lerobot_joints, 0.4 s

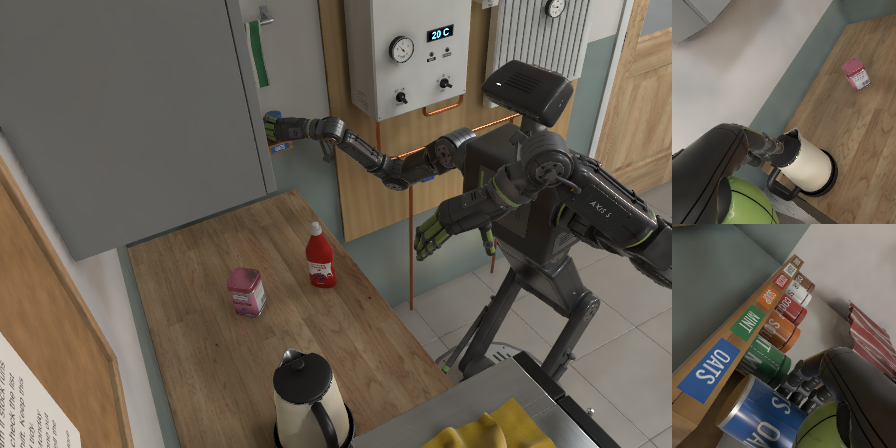R joints 1 48 46 113 3 -61 -61, 349 -726 1217, -3 -100 -1, 100 -3 -1, 47, tips 16 12 124, 22 74 126, 4 74 125, -13 74 122, -28 70 109. L joints 131 45 -83 77 114 -89 2, 470 201 1386, 4 -5 -100, -75 66 -7, 96, tips 15 12 123, 21 -106 124, 4 -106 125, -13 -107 122, -28 -104 102. Torso joints 466. Base. Camera 977 678 2002, -39 -68 -62, -82 56 -9
{"right_j1.pos": 1.2, "right_j2.pos": 47.7, "right_j3.pos": 45.5, "right_j4.pos": 112.6, "right_j5.pos": 2.6, "right_j6.pos": -60.8, "right_j7.pos": -61.0, "right_grip.pos": 49, "right_thumb_x.pos": 15.6, "right_thumb_y.pos": 12.2, "right_thumb_z.pos": 124.4, "right_index_x.pos": 21.5, "right_index_y.pos": 74.1, "right_index_z.pos": 125.6, "right_middle_x.pos": 4.2, "right_middle_y.pos": 74.3, "right_middle_z.pos": 124.9, "right_ring_x.pos": -12.5, "right_ring_y.pos": 74.3, "right_ring_z.pos": 121.8, "right_little_x.pos": -27.7, "right_little_y.pos": 69.9, "right_little_z.pos": 109.1, "left_j1.pos": 130.5, "left_j2.pos": 45.3, "left_j3.pos": -82.8, "left_j4.pos": 77.5, "left_j5.pos": 114.3, "left_j6.pos": -88.9, "left_j7.pos": 1.6, "left_grip.pos": 100, "left_thumb_x.pos": 15.1, "left_thumb_y.pos": 12.0, "left_thumb_z.pos": 123.1, "left_index_x.pos": 21.1, "left_index_y.pos": -105.7, "left_index_z.pos": 124.2, "left_middle_x.pos": 4.0, "left_middle_y.pos": -106.2, "left_middle_z.pos": 125.3, "left_ring_x.pos": -12.5, "left_ring_y.pos": -106.9, "left_ring_z.pos": 121.5, "left_little_x.pos": -28.1, "left_little_y.pos": -104.4, "left_little_z.pos": 102.2, "t1.pos": 466.3, "forward.pos": 0.0, "left.pos": 0.0, "turn_left.pos": 0.0}

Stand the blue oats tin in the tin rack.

{"right_j1.pos": -2.1, "right_j2.pos": 48.5, "right_j3.pos": 49.6, "right_j4.pos": 107.9, "right_j5.pos": 9.4, "right_j6.pos": -53.6, "right_j7.pos": -64.8, "right_grip.pos": 34, "right_thumb_x.pos": 16.3, "right_thumb_y.pos": 45.6, "right_thumb_z.pos": 116.4, "right_index_x.pos": 20.3, "right_index_y.pos": 55.1, "right_index_z.pos": 121.4, "right_middle_x.pos": 4.4, "right_middle_y.pos": 63.8, "right_middle_z.pos": 121.5, "right_ring_x.pos": -11.8, "right_ring_y.pos": 70.7, "right_ring_z.pos": 120.7, "right_little_x.pos": -27.6, "right_little_y.pos": 69.8, "right_little_z.pos": 109.1, "left_j1.pos": 130.5, "left_j2.pos": 45.3, "left_j3.pos": -82.8, "left_j4.pos": 77.4, "left_j5.pos": 114.3, "left_j6.pos": -88.9, "left_j7.pos": 1.5, "left_grip.pos": 100, "left_thumb_x.pos": 15.0, "left_thumb_y.pos": 12.0, "left_thumb_z.pos": 123.1, "left_index_x.pos": 21.1, "left_index_y.pos": -105.6, "left_index_z.pos": 124.2, "left_middle_x.pos": 4.0, "left_middle_y.pos": -106.2, "left_middle_z.pos": 125.3, "left_ring_x.pos": -12.6, "left_ring_y.pos": -106.9, "left_ring_z.pos": 121.5, "left_little_x.pos": -28.2, "left_little_y.pos": -104.4, "left_little_z.pos": 102.2, "t1.pos": 466.3, "forward.pos": 0.0, "left.pos": 0.0, "turn_left.pos": 0.0}
